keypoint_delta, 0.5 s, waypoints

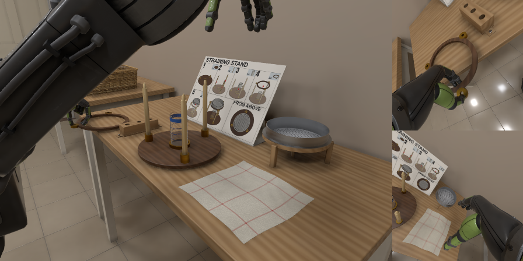R 74 -1 562, 0 100 0, 82 0 58, 96, tips 15 -12 123, 21 106 124, 4 106 125, -13 107 122, -28 104 102. L -490 365 996, -21 96 -16, -76 -26 -59, 27, tips 15 -26 124, 23 -68 126, 6 -68 125, -11 -43 56, -22 -42 51. Base. Camera 395, 0 38 93, 100 1 0

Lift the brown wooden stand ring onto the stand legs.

R500500500 L496490498518508513496498496t501485496i499508498m500508497r500500500l501500500
